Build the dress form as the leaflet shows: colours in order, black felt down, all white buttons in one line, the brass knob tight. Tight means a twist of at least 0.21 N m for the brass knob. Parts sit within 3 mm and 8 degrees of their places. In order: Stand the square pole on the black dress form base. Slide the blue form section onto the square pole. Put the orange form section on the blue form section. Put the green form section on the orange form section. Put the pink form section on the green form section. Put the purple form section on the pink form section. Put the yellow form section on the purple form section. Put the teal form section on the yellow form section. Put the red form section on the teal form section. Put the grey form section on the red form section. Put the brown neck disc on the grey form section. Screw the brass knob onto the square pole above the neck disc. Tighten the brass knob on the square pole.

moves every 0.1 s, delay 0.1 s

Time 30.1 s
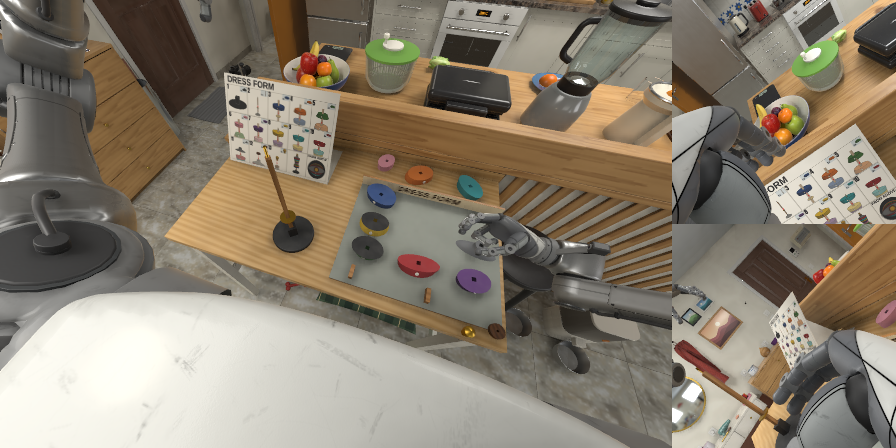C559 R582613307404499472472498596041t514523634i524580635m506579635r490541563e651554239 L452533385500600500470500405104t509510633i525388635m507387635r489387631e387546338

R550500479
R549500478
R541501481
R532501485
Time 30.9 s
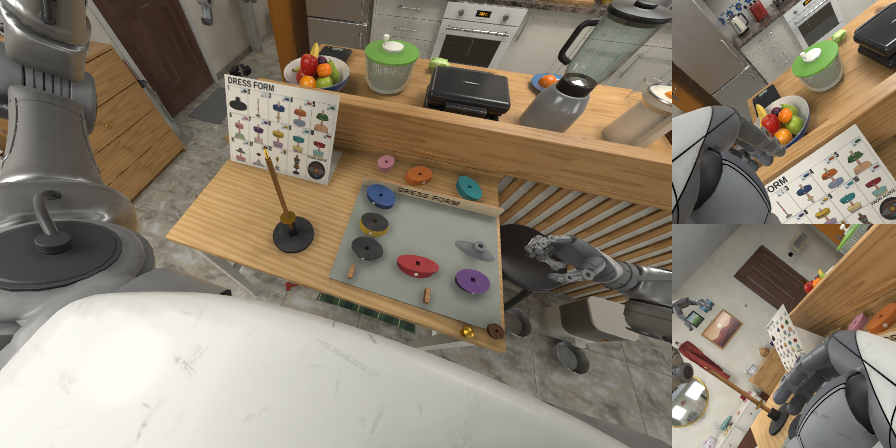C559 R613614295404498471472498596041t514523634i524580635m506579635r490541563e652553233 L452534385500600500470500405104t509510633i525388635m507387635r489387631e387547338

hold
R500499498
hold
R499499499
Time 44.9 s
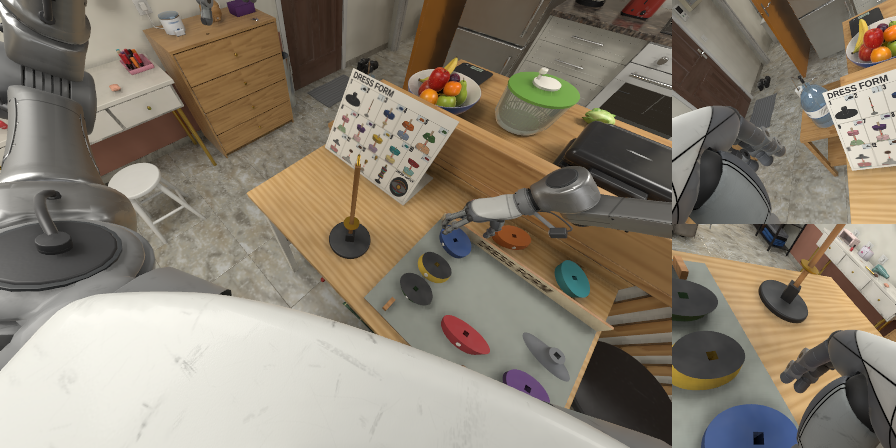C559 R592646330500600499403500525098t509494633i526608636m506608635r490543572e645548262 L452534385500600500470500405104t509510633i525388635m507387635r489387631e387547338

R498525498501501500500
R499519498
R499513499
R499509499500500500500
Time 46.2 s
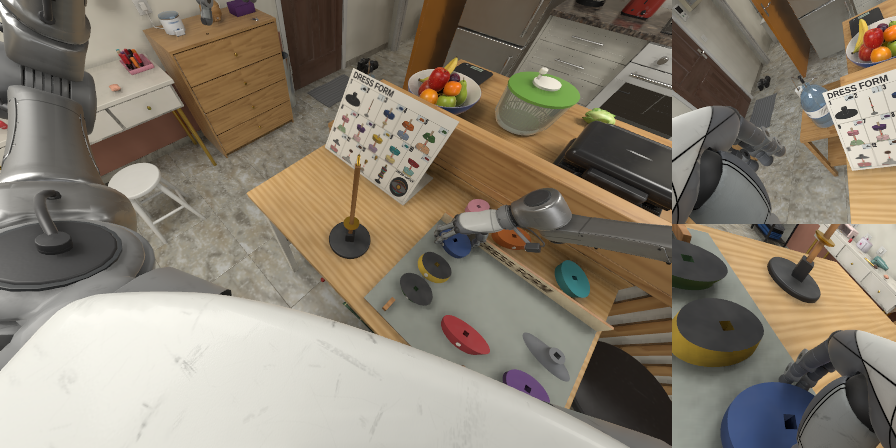C559 R592659329500600500404500527084t511502634i526603636m506601636r490543572e643557263 L452534385500600500470500405104t509510633i525388635m507387635r489387631e387547338

Rt503520499i500498500
Rt504523499i500497500
Rt504525499
Rt504526499i500497500
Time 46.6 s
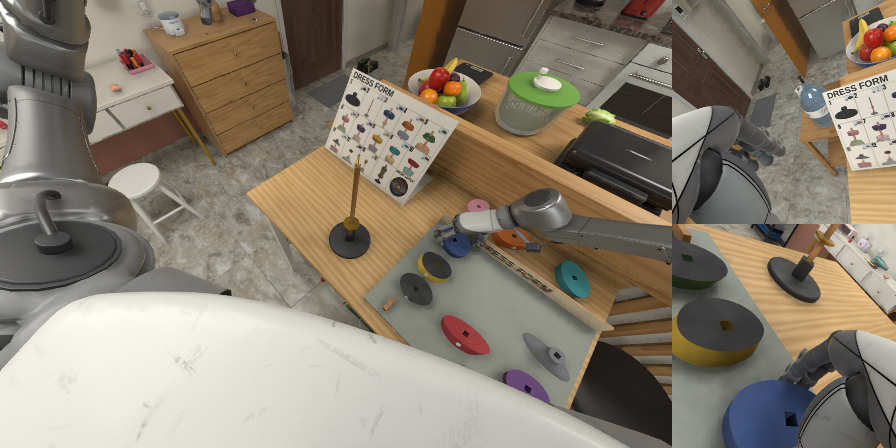C559 R592659329500600500404500527079t511507633i525600636m506603636r490543572e643557263 L452534385500600500470500405104t509510633i525388635m507387635r489387631e387547338

hold
hold
R500487499t500499500e500489503
R500475498500499500500t500498500
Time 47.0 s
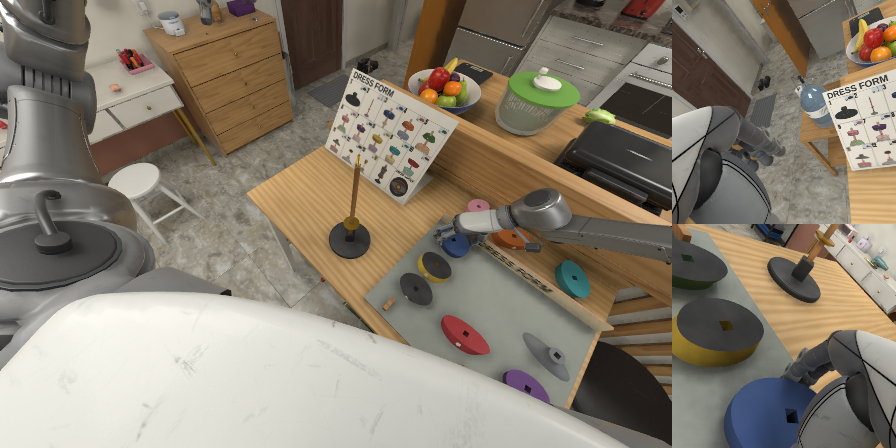C559 R592658329499600500404500527078t512509634i526600636m507605635r490543572e644555264 L452534385500600500470500405104t509510633i525388635m507387635r489387631e387547338

R501469496500493500500t500499500
R503472493500487500500t501508501
R505482492500484500500t503516501
R504494492499482501500t503519500
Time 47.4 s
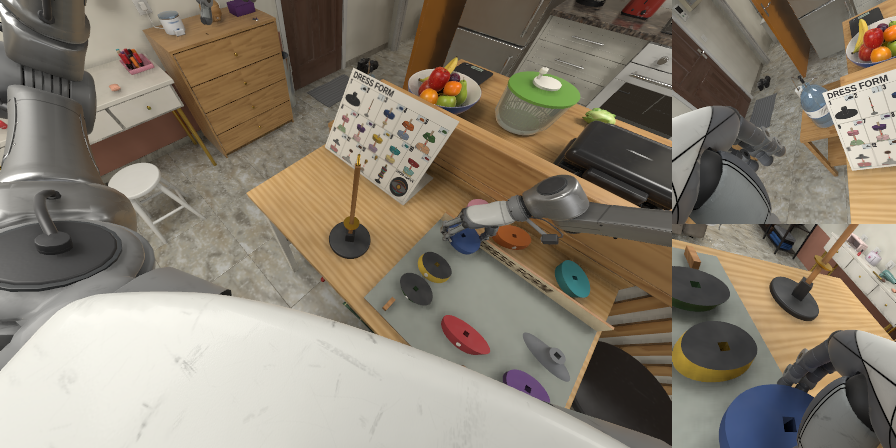C559 R593646328500600500401500514082t510500633i525598636m507597636r490543572e645547263 L452534385500600500470500405104t509510633i525388635m507387635r489387631e387547338

R504500491499481501500
R504501490499482500500
R504500490499482500500
R503499490499481500500m500486499
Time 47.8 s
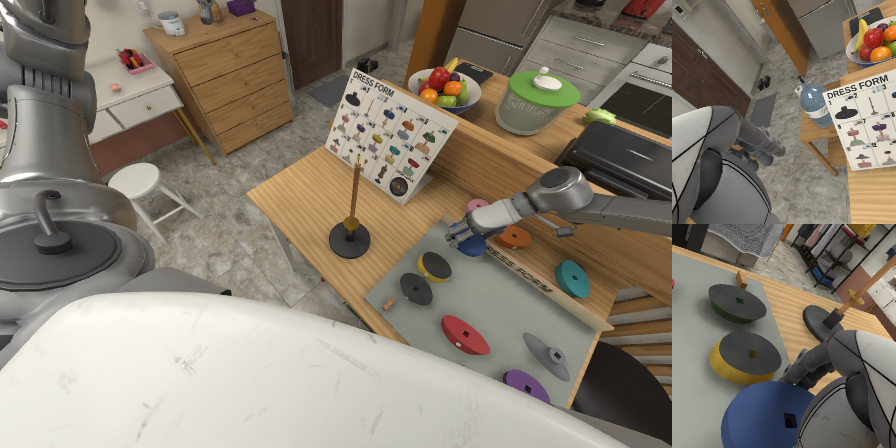C559 R595646324499600499401499487079t511504633i525598636m507601636r490543572e643548265 L452534385500600500470500405104t509510633i525388635m507387635r489387631e387547338

R503500490500481500500t502514500
R504501490500482500500
R504500490499482500500
R504500490499482500500
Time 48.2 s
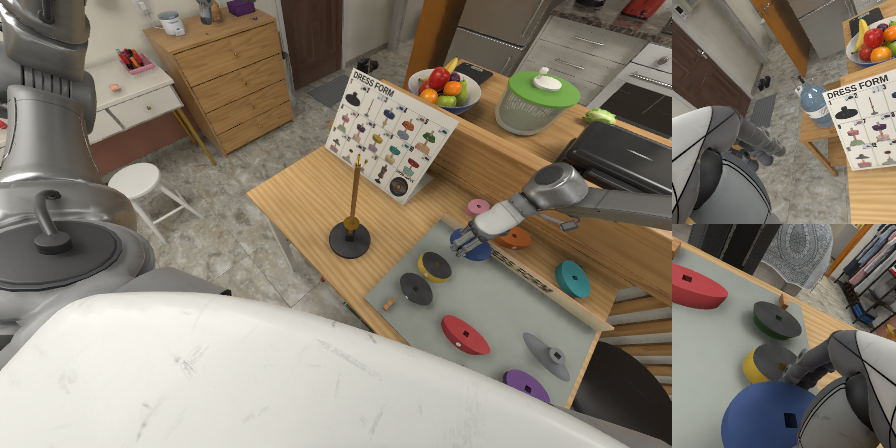C559 R597647320499600499408498460079t511504633i525598636m507600636r490543572e642548269 L452534385500600500470500405104t509510633i525388635m507387635r489387631e387547338

R504499491499482500500
R503499491500482500500
R503499490500481500500
R503500490499481500500
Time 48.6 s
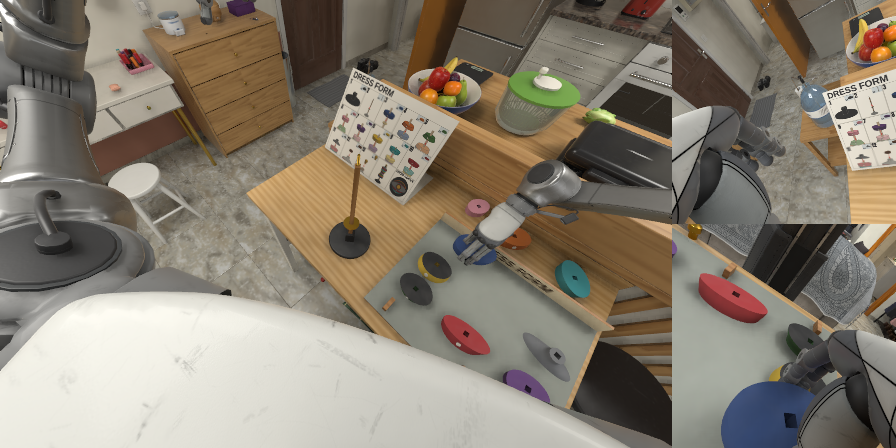C559 R599647316498600499423498436079t511504633i525598636m507600636r490543572e640548272 L452534385500600500470500405104t509510633i525388635m507387635r489387631e387547338

R504500490499482499500
R504499490499482499500
R504499491500482500500
R503500491500482500500e493496512
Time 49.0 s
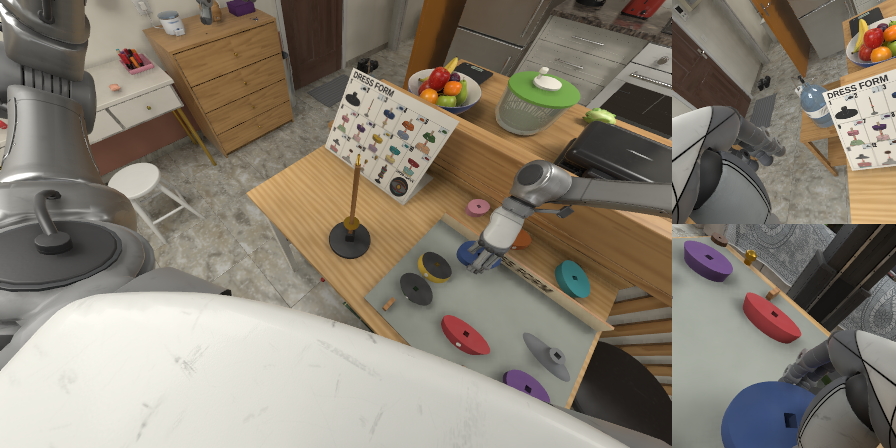C559 R600647312499600498443498418079t511504633i525598636m507600636r490543572e638547275 L452534385500600500470500405104t509510633i525388635m507387635r489387631e387547338

R503499490499482500500
R504498490499482500500
R504499490500482500500
R504500490500482500500
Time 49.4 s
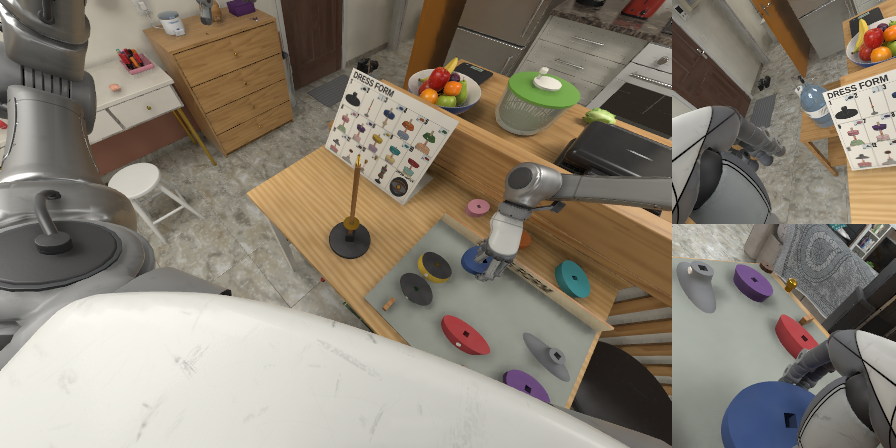C559 R602647309499600497468497405079t511504633i525598636m507600636r490543572e637544277 L452534385500600500470500405104t509510633i525388635m507387635r489387631e387547337

R504499490499481500500
R504499491499481500500
R504500491500482500500
R504500491500482500500
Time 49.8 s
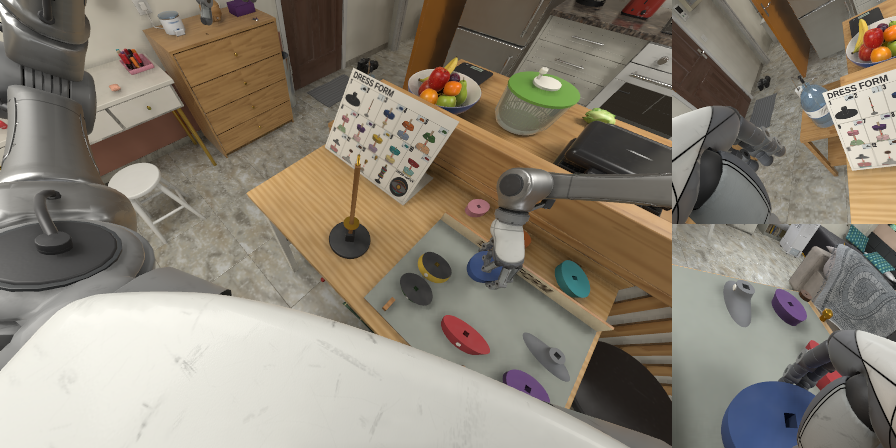C559 R604647305500600497496497400079t511504633i525598636m507600636r490543572e635543279 L452534385500600500470500405104t509510633i525388635m507387635r489387631e387547338

R504502491499482500500
R503507491499483500500
R502515493500488500500
R501521496500494500500
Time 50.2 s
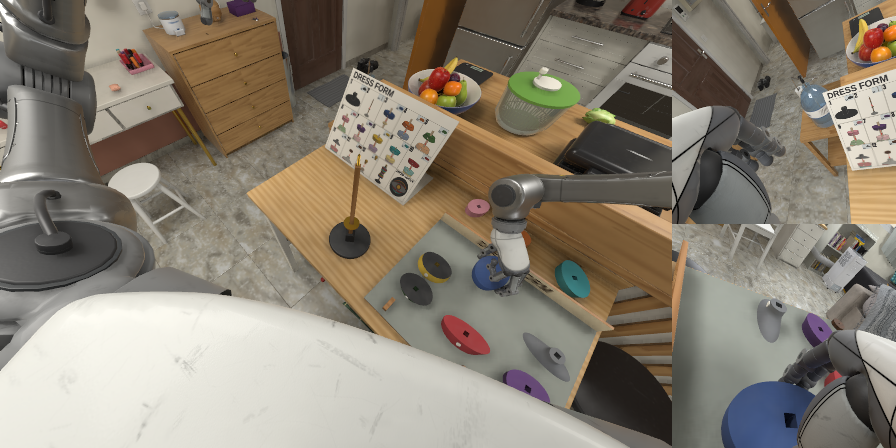C559 R606650302500600496522496402079t511504633i525598636m507600636r490543572e634543281 L452534385500600500470500405104t509510633i525388635m507387635r489387631e387547338

R500519498500498499500
R500514499
R499509498
R500505498
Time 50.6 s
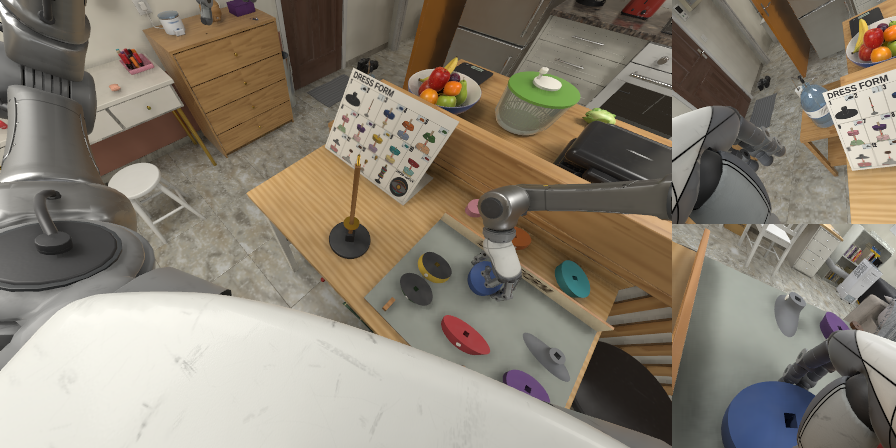C559 R606658301501600496525496403079t511504633i525598636m507600636r490543572e632548283 L452534385500600500470500405104t509510633i525388635m507387635r489387631e387547337

hold
hold
R500499499
hold
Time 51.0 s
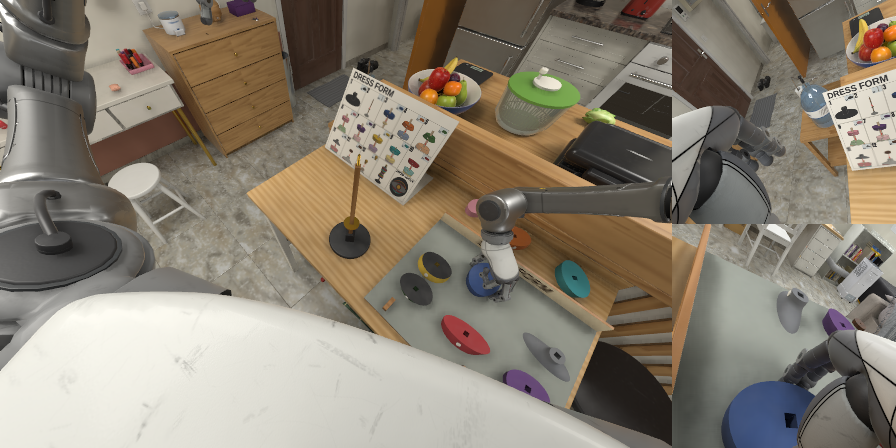C559 R606658301501600496524496403079t511504633i525598636m507600636r490543572e632549283 L452534385500600500470500405104t509510633i525388635m507387635r489387631e387547338

Rt499491499i499507499m500508500
Rt499495502i499503501m500514499
Rt500501503m500515499
Rt499495500i500501500m500511498
Rt499491498i500506499m500501500
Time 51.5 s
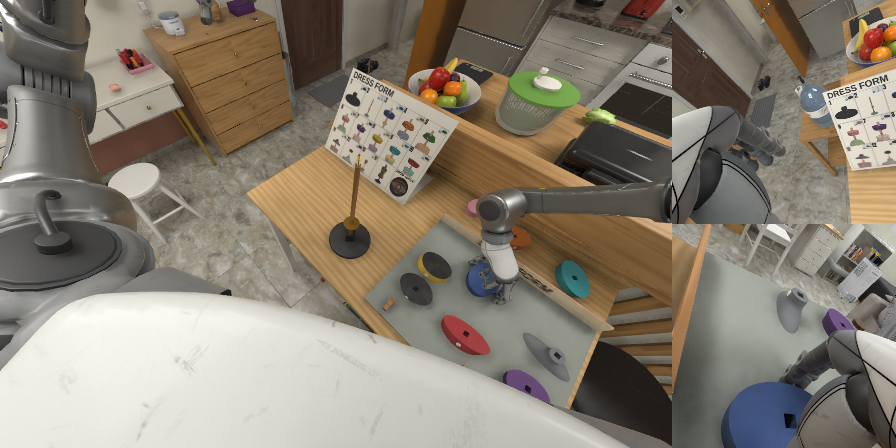C559 R606658301501600496524496403093t510500636i525602637m507616635r490543572e632549283 L452534385500600500470500405104t509510633i525388635m507387635r489387631e387547338

Rt498487497m500497501
Rt499494498m500495501
Rt500499500i500504499
Rt500502501
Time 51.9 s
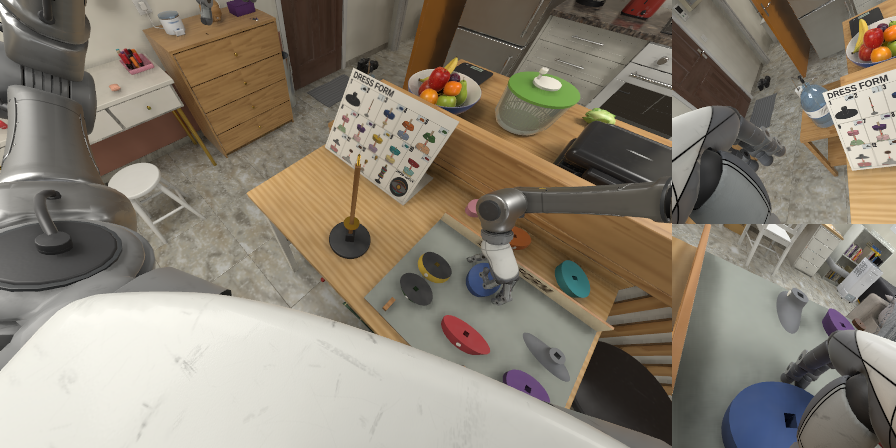C559 R606658301501600496524496403104t509489633i525609636m507612635r490543572e632549283 L452534385500600500470500405104t509510633i525388635m507387635r489387631e387547338

hold
hold
hold
R500487499e501490499
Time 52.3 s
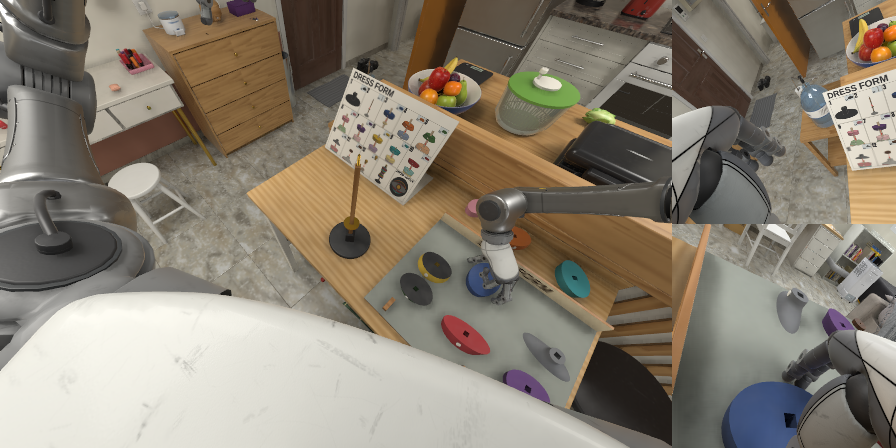C559 R606658301501600496524496403104t509491633i525611635m507612635r490543572e632549283 L452534385500600500470500405104t509510633i525388635m507387635r489387631e387547338

R500475499500501500500e503482497
R500470499499507500500e504483494
R499472499497513499500e504488494
R500481500496516498500e503495496
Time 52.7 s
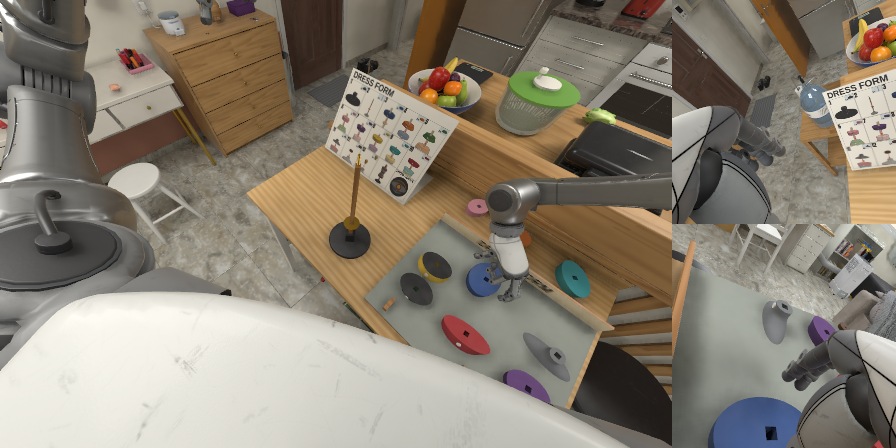C559 R606646301501600495515495401104t509491633i525611635m507612635r490543572e635540280 L452533385500600500470500405104t509510633i525388635m507387635r489387631e387546338

R500493500496518498500e501503499
R500499499496519498500
R500499499497519498500
R500497499497519498500
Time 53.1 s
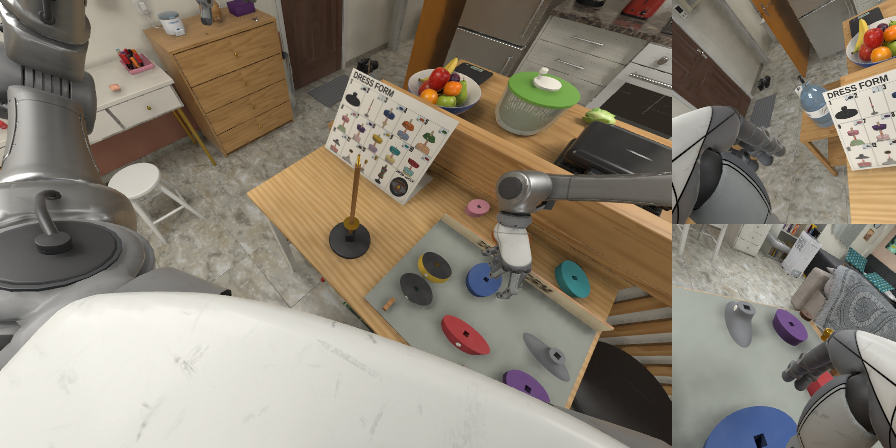C559 R606645301502599488487489401104t509491633i525611635m507612635r490543572e636543279 L452534385500600500470500405104t509510633i525388635m507387635r489387631e387547337

R500497499497518498500
R500498499497518498500
R500498499497519498500
R500498499497519498500
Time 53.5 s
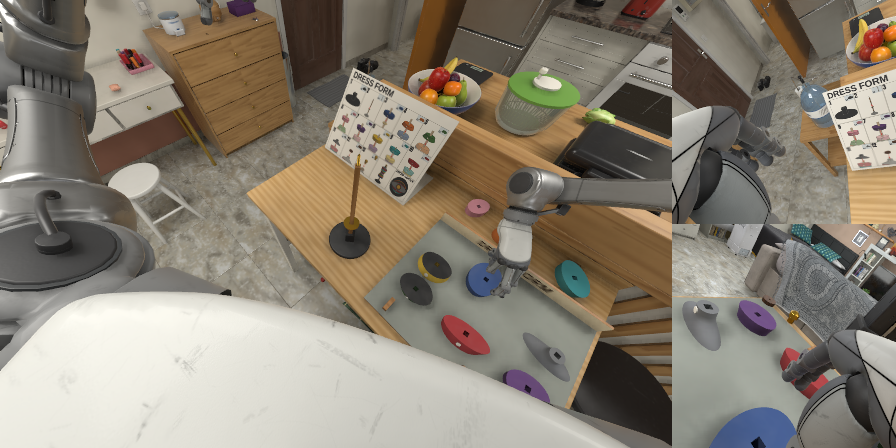C559 R606644301502598483459485410104t509491633i525611635m507612635r490543572e638545276 L452534385500600500470500405104t509510633i525388635m507387635r489387631e387547338

R501498499497518498500
R500498499496518498500
R499498499497518499500
R500498499497518498500
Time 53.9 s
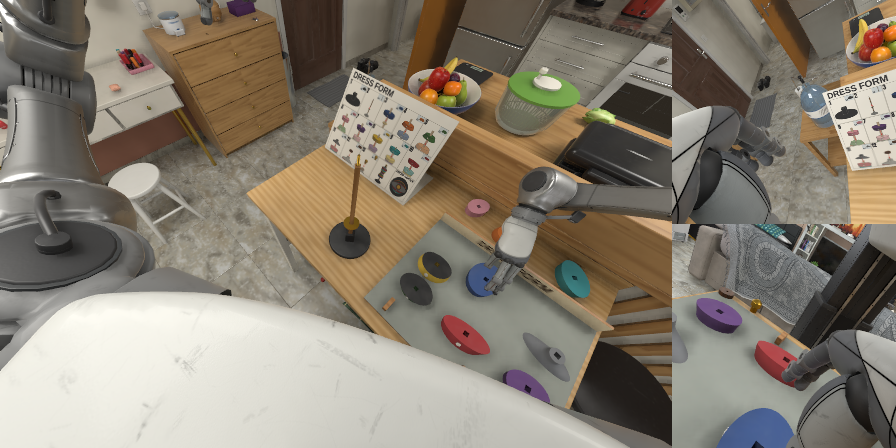C559 R605643301499597477436482425104t509491633i525611635m507612635r490543572e640546272 L452534385500600500470500405104t509510633i525388635m507387635r489387631e387547338

R501498499497519498500
R500498499497519498500
R500498499497518498500
R500498499497518498500e504499492
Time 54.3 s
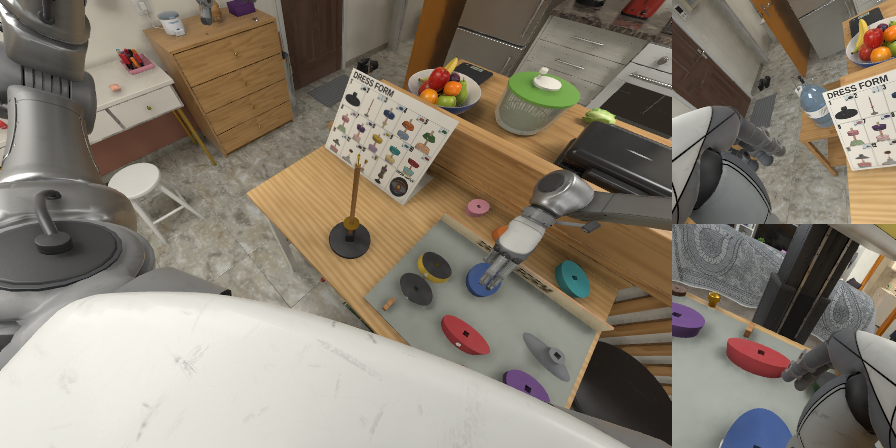C559 R605643301496596473417481447104t509491633i525611635m507612635r490543572e642547267 L452534385500600500470500405104t509510633i525388635m507387635r489387631e387547338

R500498499497519498500
R500497499497519498500
R500497498497518499500
R501497498497518499500
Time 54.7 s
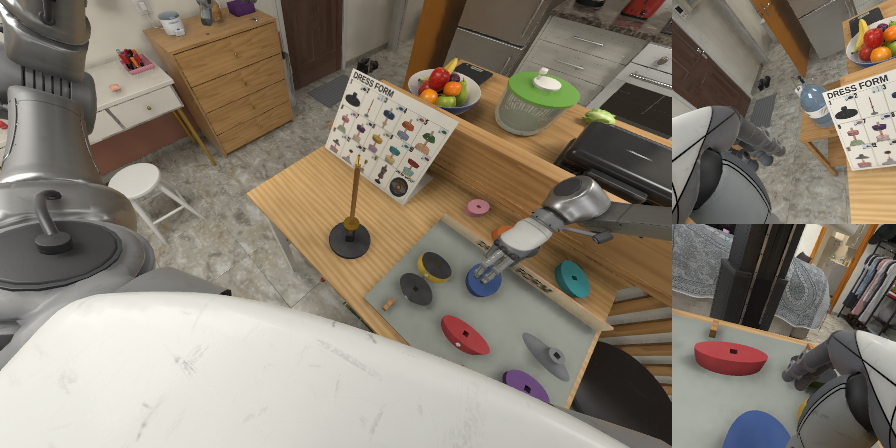C559 R605642300490595470405482473104t509491633i525611635m507612635r490543572e645546262 L452534385500600500470500405104t509510633i525388635m507387635r489387631e387547338

R501498499497519498500
R500498499497519498500
R500497499497518498500
R500497499497518498500
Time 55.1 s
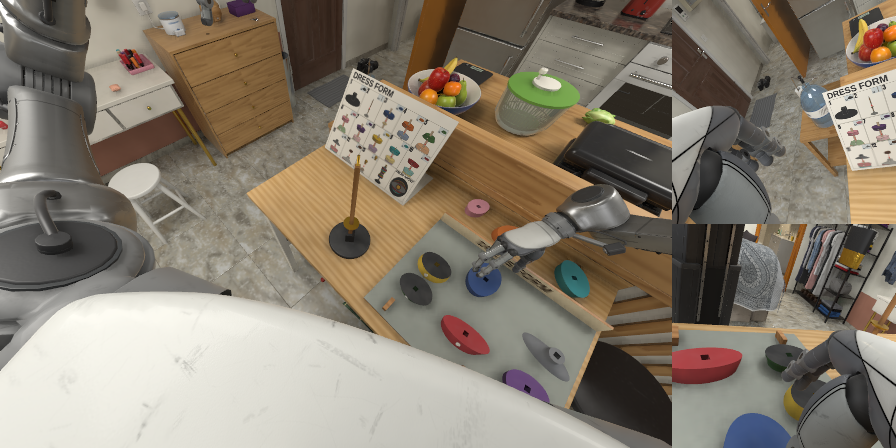C559 R605641300484593468401484501104t509491633i525611635m507612635r490543572e647545255 L452534385500600500470500405104t509510633i525388635m507387635r489387631e387547338

R500498499497519498500
R499498498497519498500
R500498498497518498500
R500497498497518498500
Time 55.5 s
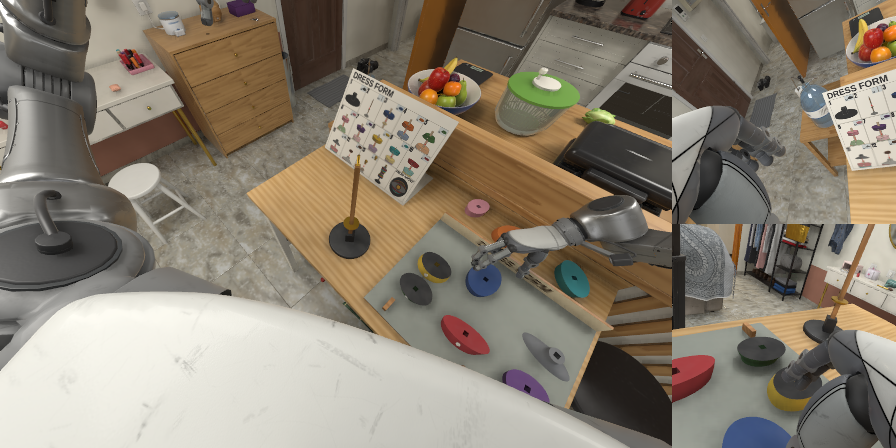C559 R605641300479592468405488530104t509491633i525611635m507612635r490543572e650544248 L452534385500600500470500405104t509510633i525388635m507387635r489387631e387547338

R500497499497519498500
R500498498497519498500
R500498498497518498500
R500497498497518498500
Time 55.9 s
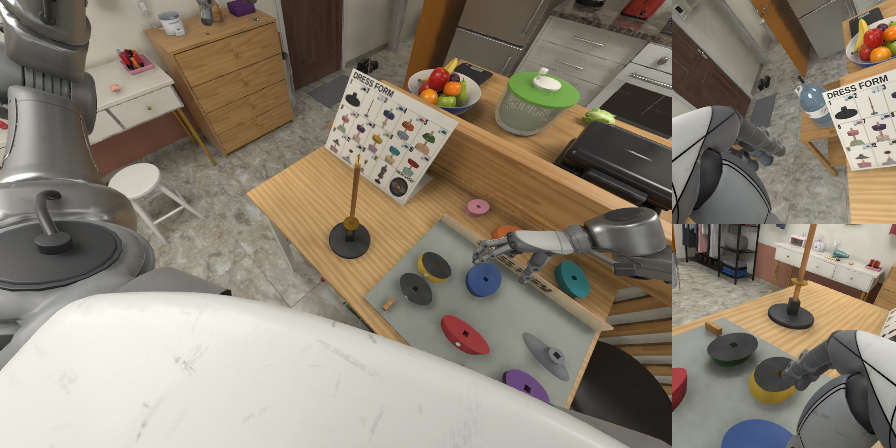C559 R604640300473591470417494555104t509491633i525611635m507612635r490543572e651541240 L452534385500600500470500405104t509510633i525388635m507387635r489387631e387547338

R500497498498518498500
R499498498498516498500
R499498499498512498500
R500498499499508499500
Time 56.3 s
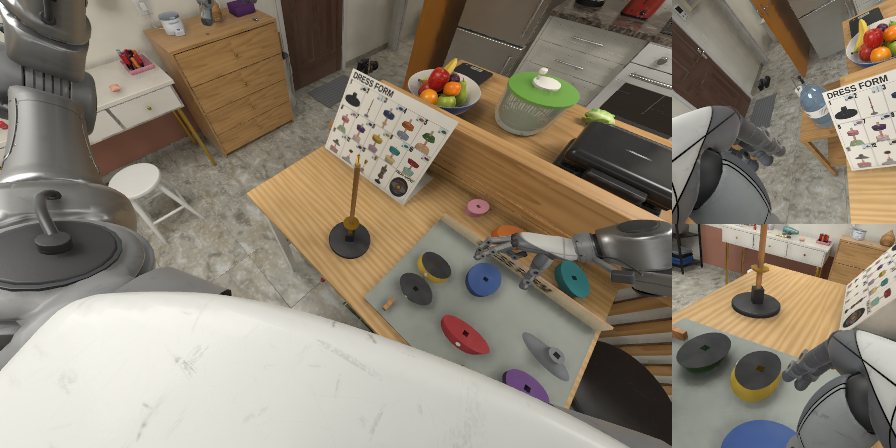C559 R604639300469591473432499573104t509491633i525611635m507612635r490543572e652538234 L452534385500600500470500405104t509510633i525388635m507387635r489387631e387547338

R500498499499506500500
R499499499500504500500
R499499499500502499500
hold
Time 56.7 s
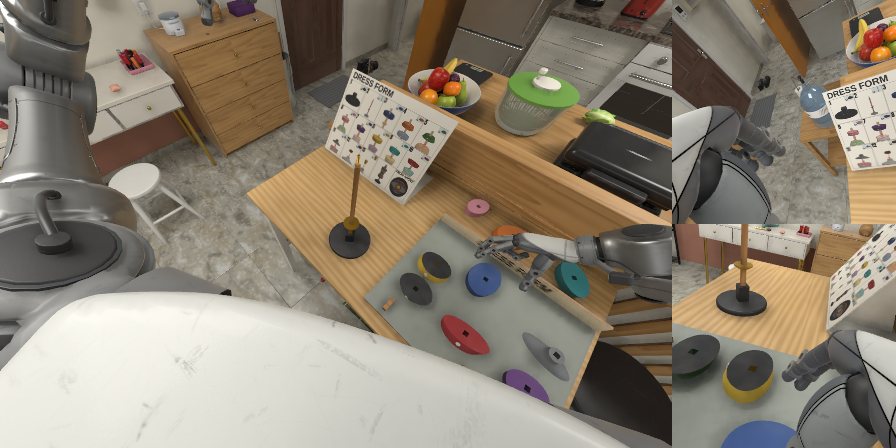C559 R604639300468591474437500578104t509491633i525611635m507612635r490543572e652538232 L452534385500600500470500405104t509510633i525388635m507387635r489387631e387547338

hold
hold
R499510500t500502500i501496500m500496500
R498521500501501501500i501498500m500498500
R498528499t500513503i500493502m500493501r500500498
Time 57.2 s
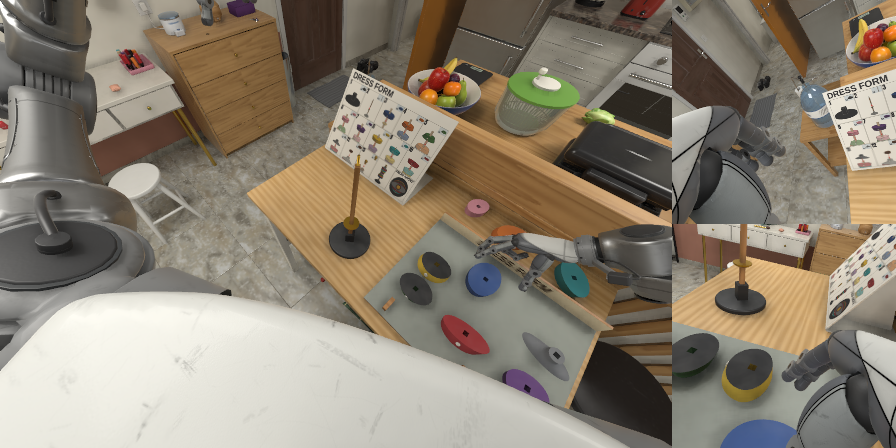C559 R604642300468591474437500578101t509492633i525608635m507609635r490543572e652541234 L452534385500600500470500405104t509510633i525388635m507387635r489387631e387547338

R498529499t500501500i500499500m500499500r499500500
R498525499t499499500i500498500m500499500
R499520498t499509501i500494501m500493500r500500499
R500514499t500498499i500502500m500501500r501500500
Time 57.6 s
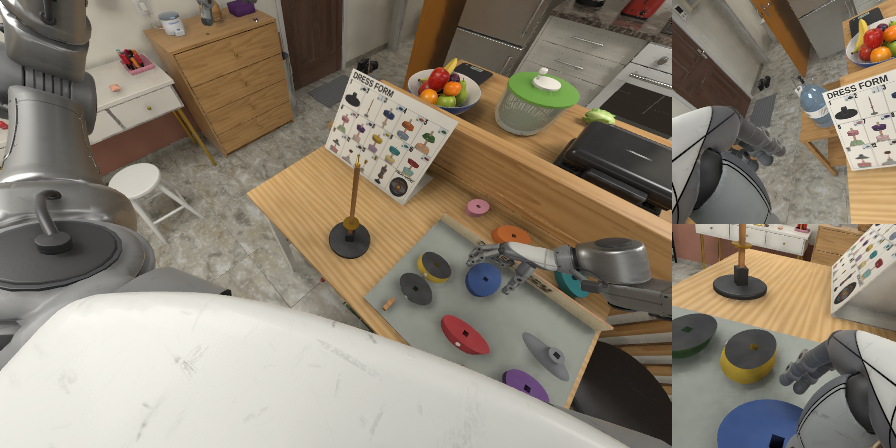C559 R603654300467591475438499578095t509495634i525605636m507607636r489543571e652549236 L452534385500600500470500405104t509510633i525388635m507387635r489387631e387547338

R500509499t499504500i500499500m500498500
R500506499t499493498i500505499m500505500r500500501
hold
R499500500
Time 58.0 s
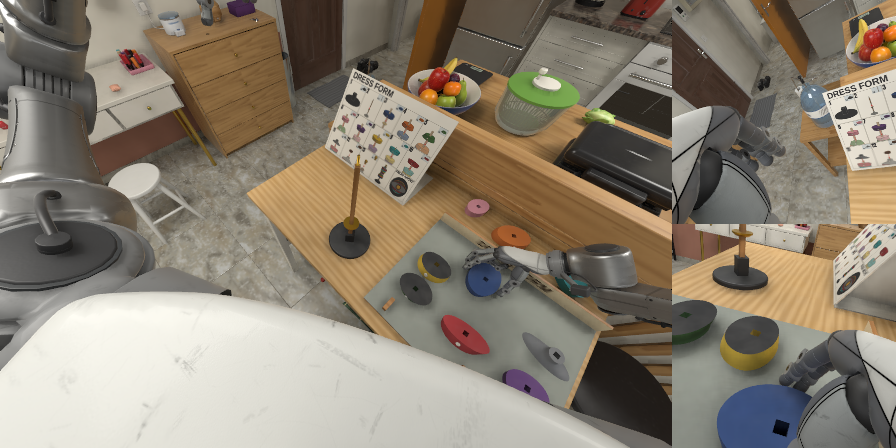C559 R604658300467591475438499578093t510497634i525606636m507606636r490543571e651552237 L452534385500600500470500405104t509510633i525388635m507387635r489387631e387547338

hold
hold
hold
Rt502513500i500496500m500486500
Ri500495501
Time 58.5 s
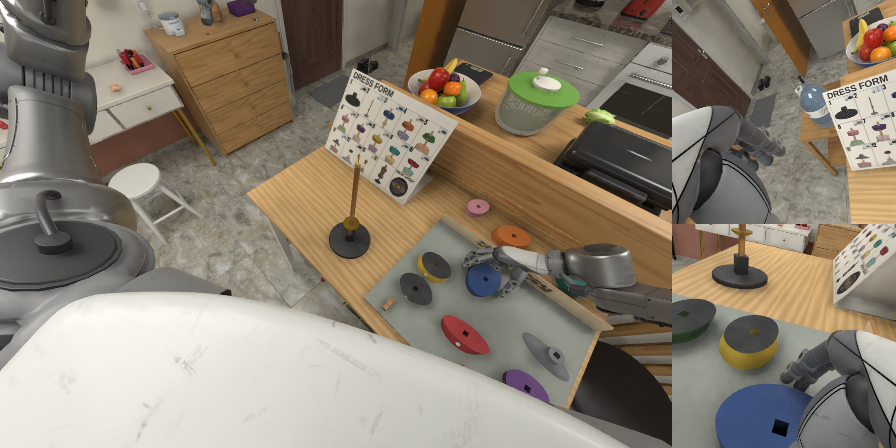C559 R604658301467591475438499578096t510495634i525608636m507607636r489544571e651552237 L452534385500600500470500405104t509510633i525388635m507387635r489387631e387547338

Rt502512500i500494501m500487500
Rt501508499i500494500m500492499
Rt502512499i500496500m500488498
Rt503516499i500497500
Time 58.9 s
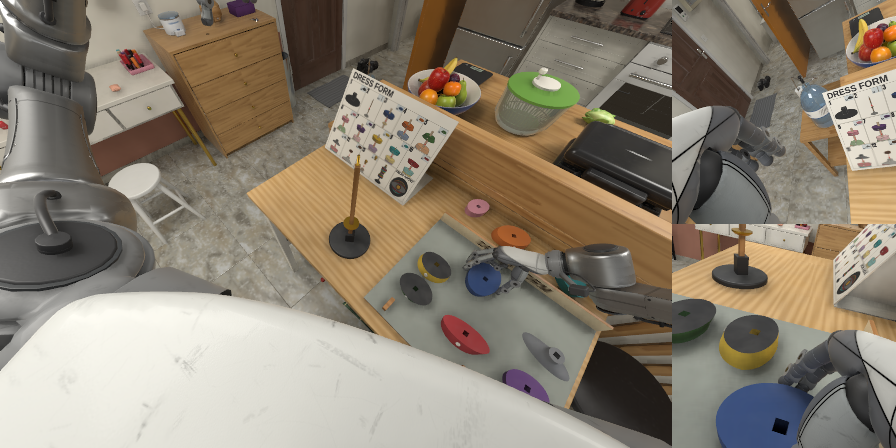C559 R604658301467591475438499578077t511505634i525599637m507597636r489544571e651552237 L452534385500600500470500405104t509510633i525388635m507387635r489387631e387547338

Rt503519499i500495500
Rt504522499i500496500
Rt504525499
Rt504527499i500495500
